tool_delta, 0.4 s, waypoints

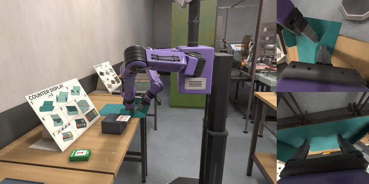R -14 473 1260, -65 76 10, -15 0 -99, 93. L -51 455 1160, 9 82 57, -19 58 -80, 0. Base. Camera 1374, -1 27 96, 100 3 0

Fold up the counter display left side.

R506500507500502500500 L499500502500500500500 B500500500
